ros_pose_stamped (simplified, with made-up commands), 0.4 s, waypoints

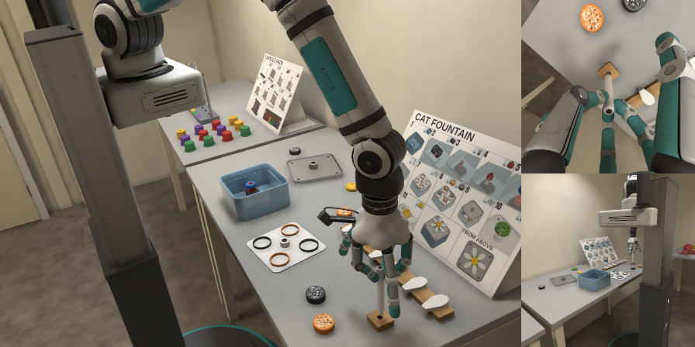R 301 -504 130, 0 0 -100, 98 -18 0, 9, tips 0 -12 146, 92 -30 144, 8 11 146, -7 9 146, -90 -29 145. Base. Camera -122 -983 686, 36 82 -45, 87 -46 -14
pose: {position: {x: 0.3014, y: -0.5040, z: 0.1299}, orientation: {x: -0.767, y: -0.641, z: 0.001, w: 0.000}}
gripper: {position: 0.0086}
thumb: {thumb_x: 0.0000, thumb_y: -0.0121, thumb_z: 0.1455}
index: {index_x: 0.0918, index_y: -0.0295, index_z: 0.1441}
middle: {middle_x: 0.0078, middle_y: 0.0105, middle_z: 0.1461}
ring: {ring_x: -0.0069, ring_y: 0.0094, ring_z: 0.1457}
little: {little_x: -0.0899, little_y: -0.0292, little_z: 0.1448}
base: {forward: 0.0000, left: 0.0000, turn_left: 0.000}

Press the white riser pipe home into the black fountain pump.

pose: {position: {x: 0.3010, y: -0.5031, z: 0.1499}, orientation: {x: -0.768, y: -0.640, z: 0.000, w: 0.002}}
gripper: {position: 0.0000}
thumb: {thumb_x: 0.0000, thumb_y: 0.0005, thumb_z: 0.1379}
index: {index_x: 0.0893, index_y: -0.0293, index_z: 0.1452}
middle: {middle_x: 0.0007, middle_y: -0.0014, middle_z: 0.1381}
ring: {ring_x: -0.0006, ring_y: 0.0012, ring_z: 0.1397}
little: {little_x: -0.0894, little_y: -0.0291, little_z: 0.1450}
base: {forward: 0.0000, left: 0.0001, turn_left: 0.000}
